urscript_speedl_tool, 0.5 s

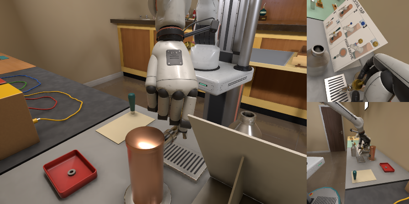R 59 264 419, -1 99 15, 2 15 -99, 23, tips 24 36 154, 24 98 156, 9 62 105, -14 57 93, -30 56 84. Base. Camera 415, -1 45 89, 100 2 0

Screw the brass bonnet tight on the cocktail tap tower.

speedl(in_tool([0.000, 0.004, 0.000, 0.01, -0.18, -1.27]), a=5)
rq_move(212)
set_thumb([0.000, 0.000, 0.000])
set_index([0.000, 0.000, 0.000])
set_middle([0.000, 0.000, 0.000])
set_ring([0.000, 0.000, 0.000])
set_little([0.000, 0.000, 0.000])
set_base([0.000, 0.000, 0.000])
